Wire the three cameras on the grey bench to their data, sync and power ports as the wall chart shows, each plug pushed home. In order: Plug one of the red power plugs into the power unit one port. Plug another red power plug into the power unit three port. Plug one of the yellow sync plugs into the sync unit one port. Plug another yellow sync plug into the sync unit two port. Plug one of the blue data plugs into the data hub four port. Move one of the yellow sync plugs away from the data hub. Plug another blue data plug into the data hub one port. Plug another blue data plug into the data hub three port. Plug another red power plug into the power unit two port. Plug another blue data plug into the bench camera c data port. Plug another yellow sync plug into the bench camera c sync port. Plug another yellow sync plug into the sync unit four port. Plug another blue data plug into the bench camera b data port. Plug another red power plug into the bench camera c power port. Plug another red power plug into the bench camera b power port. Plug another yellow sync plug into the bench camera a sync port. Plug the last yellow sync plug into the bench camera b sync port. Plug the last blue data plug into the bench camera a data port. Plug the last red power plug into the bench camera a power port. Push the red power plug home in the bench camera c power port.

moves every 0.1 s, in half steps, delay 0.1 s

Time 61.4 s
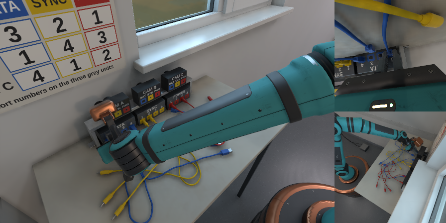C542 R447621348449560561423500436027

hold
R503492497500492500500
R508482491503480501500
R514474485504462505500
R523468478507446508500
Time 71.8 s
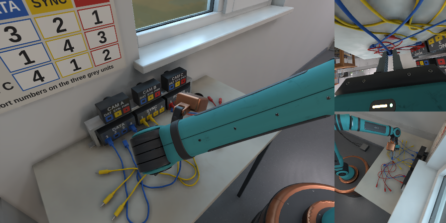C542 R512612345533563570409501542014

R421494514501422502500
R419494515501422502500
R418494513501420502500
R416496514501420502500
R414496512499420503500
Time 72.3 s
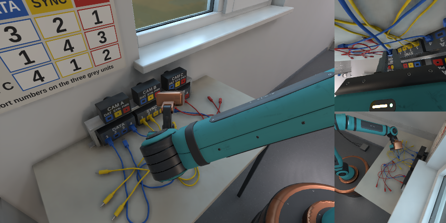C542 R496611348495564577400501493014

R410496513499420503500
R404494515499422503500
R394492516501424502500
R386492517501430502500
R393494514501448502500
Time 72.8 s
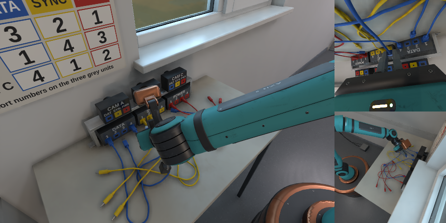C542 R477610351460564565415501447014

R411494515
R440494510
hold
hold
hold
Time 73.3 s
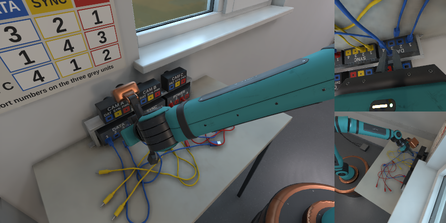C542 R465610353451564559423501436014

hold
R499518498
R497538497
R492556500499500503500
R489560505
R488546510
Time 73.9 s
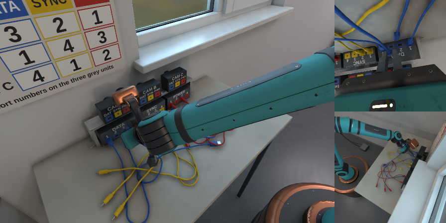C542 R464616353451564559423500436014

R491532511
R494516508
R497506503
R500500500
hold
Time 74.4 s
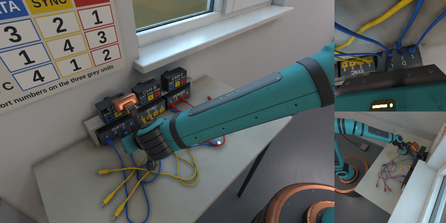C542 R463621355450563559423499436014

hold
hold
R499500503
R495500506500498500500
R490500509
R484500515
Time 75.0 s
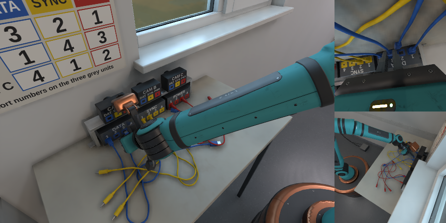C542 R462621355449563559424499435014

R480496523
R477494526
R478494524503500501500
hold
R495496504
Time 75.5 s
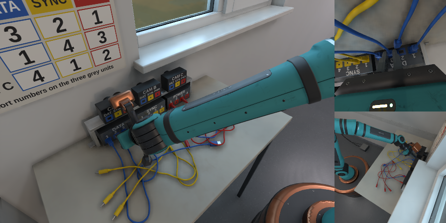C542 R460621358451564558424500436014

R499500498
R501500496
hold
R501500497
hold
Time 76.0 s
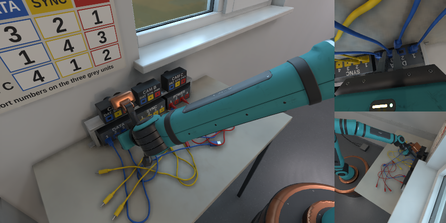C542 R460621358450563559424500435014

hold
R501500497500500500514
R501500497500500500505
hold
hold
R509486495
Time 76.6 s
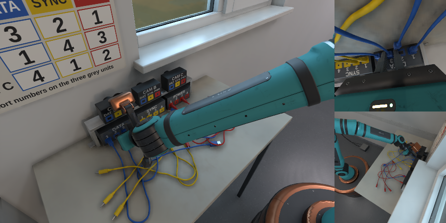C542 R459621358450563559424500435019

R521470485
R541456483497498499500
R562448489497492499500
R579456511497486497500
R593472536496478495500
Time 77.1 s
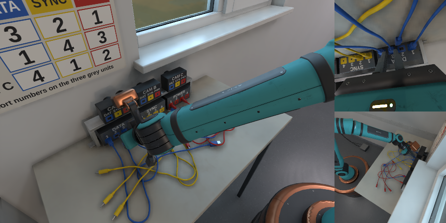C542 R465616356449564558425499434019

R602488558494472494500
R606496572494468494500
R600498573494468495500
R589500564497470497500
R578500555499474496500
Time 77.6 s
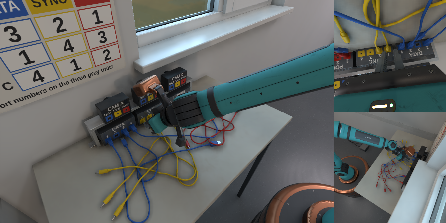C542 R484614367442568545438500421019

R572500549499478496500
R567498546499480498500
R564496545499482498500
R564494545499484498500
R566494544499484498500
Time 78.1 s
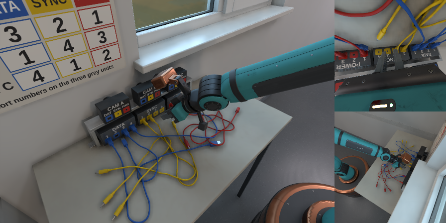C542 R497615376437569536450500413019

R571498545499484498500
R574498548499484498500
R572500551502484499500
R563508547503486501500
R552514538
